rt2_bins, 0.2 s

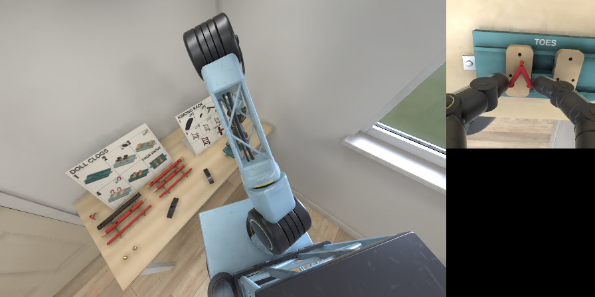R 615 -65 68, 0 0 -100, 56 -83 0, 26, tips 0 -25 176, 30 107 171, 0 24 178, -30 106 171. Base. Camera 10 184 905, 56 -16 -81, -27 -96 0

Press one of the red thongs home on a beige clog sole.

0 128 128 128 128 128 128 236 128 128 128 128 128 128 128 128 128 128 128 128 128 128 128
